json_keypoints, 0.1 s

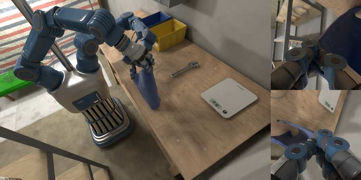R 478 350 278, 41 48 -78, 77 28 57, 0, tips 0 -6 117, 19 6 119, -17 8 119. L 380 329 136, 52 -69 -50, 75 65 -12, 0, tips 0 5 116, 19 -3 117, -17 -11 121. Camera 825 170 642, -58 18 -80, 47 87 -14
{"right": {"points": [428.9, 292.2, 371.2, 469.8, 346.9, 272.0, 485.2, 352.5, 283.5], "thumb": [0.0, -5.9, 116.6], "index": [18.9, 5.9, 118.5], "middle": [-17.2, 7.8, 119.5]}, "left": {"points": [317.8, 412.0, 196.2, 387.3, 335.2, 134.7, 372.3, 322.2, 137.2], "thumb": [0.0, 5.2, 116.3], "index": [18.6, -3.1, 117.2], "middle": [-16.5, -10.6, 120.7]}}

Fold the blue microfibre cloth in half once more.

{"right": {"points": [430.1, 291.6, 370.1, 471.1, 346.3, 271.0, 487.6, 349.9, 281.8], "thumb": [0.0, 9.5, 105.4], "index": [14.9, -5.6, 111.6], "middle": [-14.9, -6.0, 111.1]}, "left": {"points": [312.7, 409.7, 205.1, 382.6, 336.1, 140.3, 367.6, 323.0, 142.2], "thumb": [0.0, -6.6, 108.3], "index": [15.5, 2.7, 114.3], "middle": [-15.3, 2.9, 113.7]}}
